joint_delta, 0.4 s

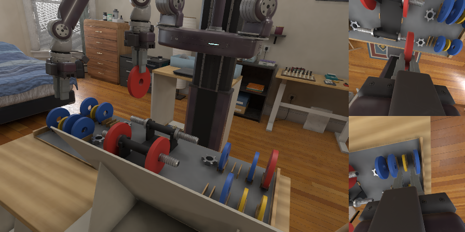R joints 20 54 30 62 4 27 -24, 531 -349 166, 12 0 -99, 0 -100 1, 20. L joints -44 37 21 85 -3 37 47, 382 -114 283, 2 3 -100, 0 -100 -3, 14. Torso joints 880. Base. Camera 979 330 455, -81 -39 -43, -47 88 9

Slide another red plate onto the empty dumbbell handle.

R499499501501499499502500 L450638491382477477570486 B500500500
